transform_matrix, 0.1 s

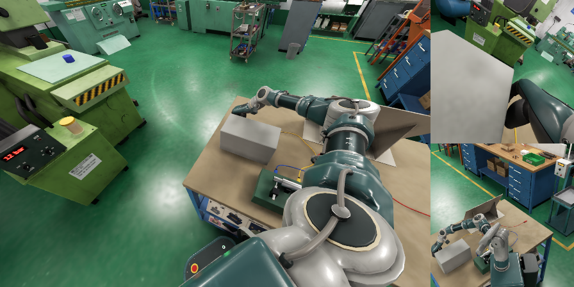R 554 -430 49, -6 10 -99, 86 52 0, 8, tips 14 33 125, 24 55 125, 7 57 125, -10 43 56, -22 42 51. Base. Head -30 52. Camera 118 -44 616, 53 -30 -79, -50 -87 0
matrix: -0.514 0.855 -0.062 0.554 0.849 0.518 0.103 -0.430 0.120 0.000 -0.993 0.049; gripper: 0.008; thumb: 0.014 0.033 0.125; index: 0.024 0.055 0.125; middle: 0.007 0.057 0.125; ring: -0.010 0.043 0.056; little: -0.022 0.042 0.051
base: 0.000 0.000 0.000
head: -0.522 0.909

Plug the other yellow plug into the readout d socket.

matrix: -0.514 0.855 -0.063 0.552 0.849 0.518 0.102 -0.428 0.120 -0.001 -0.993 0.049; gripper: 0.000; thumb: 0.019 0.057 0.116; index: 0.021 0.044 0.121; middle: 0.006 0.047 0.119; ring: -0.011 0.043 0.056; little: -0.021 0.042 0.051
head: -0.520 0.908
